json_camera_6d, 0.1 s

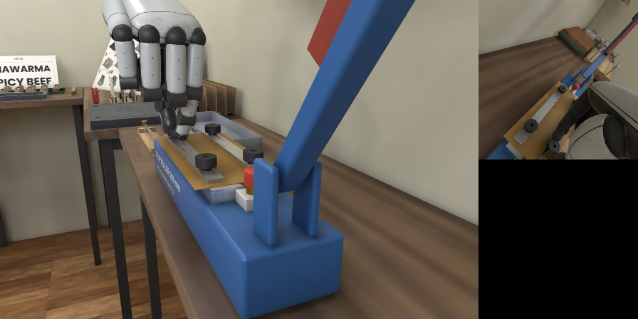R -88 -51 495, 0 95 30, 54 26 -80, 5, tips 21 47 176, 22 86 178, 9 62 102, -14 57 91, -30 56 82. Base. Camera 205, 0 -95 -31
{"arm": {"position": [-0.088, -0.051, 0.495], "rotation": [0.839, -0.161, 0.520, 0.544, 0.256, -0.799], "gripper": 0.005, "thumb": [0.021, 0.047, 0.176], "index": [0.022, 0.086, 0.178], "middle": [0.009, 0.062, 0.102], "ring": [-0.014, 0.057, 0.091], "little": [-0.030, 0.056, 0.082]}, "base": [0.000, 0.000, 0.000]}

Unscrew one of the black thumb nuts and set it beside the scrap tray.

{"arm": {"position": [-0.088, -0.051, 0.494], "rotation": [0.705, -0.212, 0.677, 0.709, 0.217, -0.671], "gripper": 0.000, "thumb": [0.022, 0.055, 0.174], "index": [0.024, 0.076, 0.175], "middle": [0.009, 0.062, 0.097], "ring": [-0.014, 0.057, 0.087], "little": [-0.029, 0.057, 0.078]}, "base": [0.000, 0.000, 0.000]}
